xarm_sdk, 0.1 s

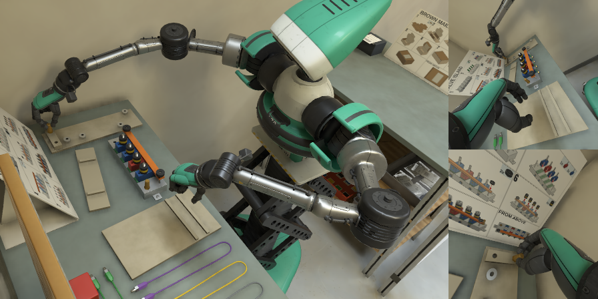R 698 -415 916, 0 0 -100, 97 -24 0, 5, tips 15 37 125, 24 57 126, 7 57 126, -9 40 60, -21 39 54. L 446 92 1012, 1 -1 -100, -28 96 -1, 34, tips 15 -23 124, 23 -71 125, 6 -71 125, -10 -40 66, -21 -39 60. Base. Camera 800 638 1801, -46 -57 -68, -85 50 16
right.set_servo_cartesian([698.0, -415.2, 916.1, -179.9, 0.2, 76.0])
right.set_gripper_position(47)
right.move_thumb(15.3, 36.8, 124.5)
right.move_index(24.1, 57.2, 125.5)
right.move_middle(6.8, 57.0, 125.5)
right.move_ring(-9.4, 39.9, 60.1)
right.move_little(-20.9, 39.0, 54.2)
left.set_servo_cartesian([445.7, 92.2, 1012.2, -179.3, 0.6, -163.7])
left.set_gripper_position(297)
left.move_thumb(15.0, -22.7, 124.1)
left.move_index(23.4, -71.2, 125.2)
left.move_middle(6.2, -71.1, 125.2)
left.move_ring(-9.9, -40.2, 66.1)
left.move_little(-21.0, -39.1, 59.8)
base.move(0.0, 0.0, 0.0)

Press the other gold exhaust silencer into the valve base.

right.set_servo_cartesian([698.2, -415.3, 941.6, -179.9, 0.2, 76.0])
right.set_gripper_position(0)
right.move_thumb(16.0, 47.8, 120.6)
right.move_index(22.5, 52.3, 124.0)
right.move_middle(6.3, 50.3, 122.9)
right.move_ring(-9.4, 40.9, 57.1)
right.move_little(-20.9, 40.0, 52.2)
left.set_servo_cartesian([445.5, 92.3, 1012.4, -179.2, 0.6, -163.7])
left.move_thumb(15.1, -22.4, 124.1)
left.move_index(23.4, -70.8, 125.1)
left.move_ring(-10.0, -40.2, 65.9)
left.move_little(-21.6, -39.1, 59.2)
base.move(0.1, 0.0, 0.0)
